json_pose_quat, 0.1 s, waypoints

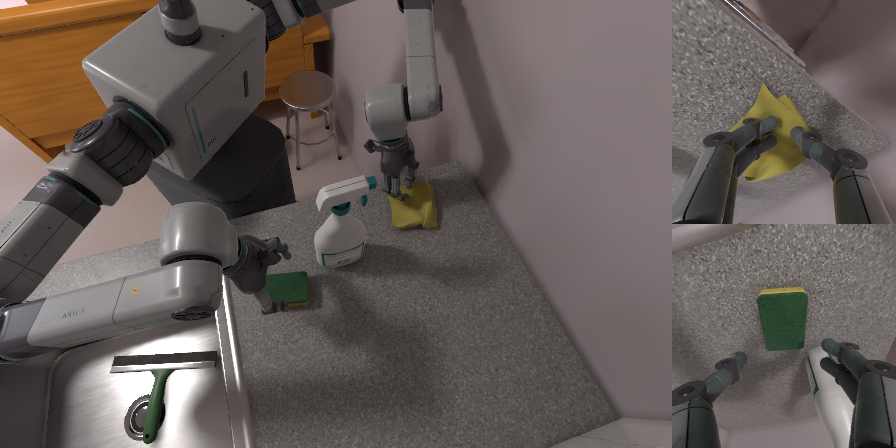R 475 -298 1002, 25 21 -95, -56 83 4, 81, tips 0 -50 145, 12 49 147, -12 48 147. L 594 50 936, 33 3 -94, 19 98 9, 13, tips 0 16 145, 12 -14 146, -12 -15 146. Camera 664 -423 1602, -23 41 -88, 88 47 -1
{"right": {"position": [0.475, -0.298, 1.002], "rotation": [0.151, -0.284, 0.944, 0.067], "gripper": 0.081, "thumb": [0.000, -0.050, 0.145], "index": [0.012, 0.049, 0.147], "middle": [-0.012, 0.048, 0.147]}, "left": {"position": [0.594, 0.050, 0.936], "rotation": [0.164, 0.104, 0.980, 0.031], "gripper": 0.013, "thumb": [0.000, 0.016, 0.145], "index": [0.012, -0.014, 0.146], "middle": [-0.012, -0.015, 0.146]}}

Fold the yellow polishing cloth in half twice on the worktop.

{"right": {"middle": [-0.012, 0.049, 0.147]}, "left": {"position": [0.594, 0.050, 0.940], "rotation": [0.165, 0.104, 0.980, 0.031], "gripper": 0.014, "thumb": [0.000, 0.017, 0.145], "index": [0.012, -0.016, 0.147], "middle": [-0.012, -0.016, 0.146]}}
